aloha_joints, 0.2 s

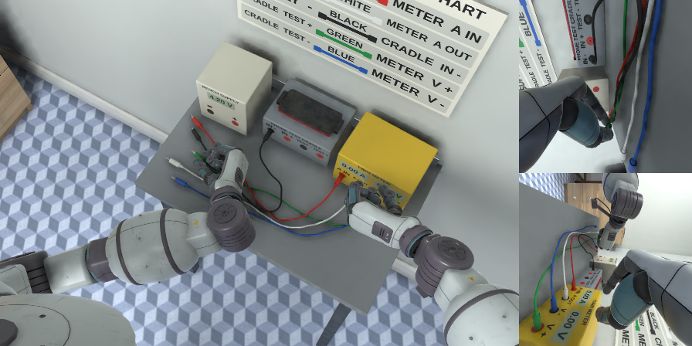R joints 103 66 -114 110 5 13 -2, 690 -191 154, 81 31 -50, -33 94 5, 16, tips 21 33 153, 23 83 155, 8 55 93. L joints 34 19 -46 109 -45 -96 8, 625 183 39, 14 86 -50, -99 13 -6, 0, tips 21 -45 154, 25 -71 156, 8 -55 82. Torso joints 510. Base. Camera 156 -221 1290, 36 20 -91, 49 -87 0
[0.590, 0.334, -0.794, 1.902, -0.780, -1.678, 0.142, 0.00, 0.021, -0.045, 0.154, 0.025, -0.071, 0.156, 0.008, -0.055, 0.082, 1.796, 1.146, -1.987, 1.918, 0.093, 0.231, -0.042, 0.13, 0.021, 0.033, 0.153, 0.023, 0.083, 0.155, 0.008, 0.055, 0.093, 0.510, 0.000, 0.000, 0.000]

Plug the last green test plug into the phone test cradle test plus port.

[0.583, 0.325, -0.797, 1.934, -0.799, -1.718, 0.124, 0.00, 0.022, -0.053, 0.152, 0.026, -0.062, 0.153, 0.008, -0.056, 0.081, 1.795, 1.146, -1.987, 1.918, 0.093, 0.231, -0.042, 0.14, 0.022, 0.033, 0.153, 0.022, 0.083, 0.155, 0.009, 0.054, 0.093, 0.510, 0.000, 0.000, 0.000]
